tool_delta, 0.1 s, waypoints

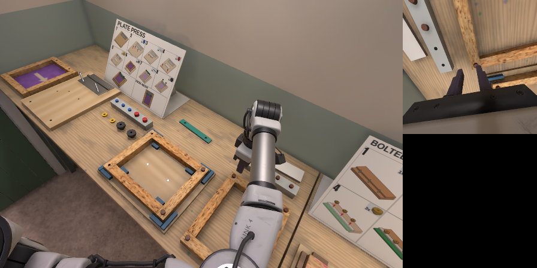R 181 551 367, -1 100 -1, -62 -1 -79, 30. Base. Camera 644, 6 74 67, 100 -8 0

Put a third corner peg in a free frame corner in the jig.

R550463503501500499500 B500500500
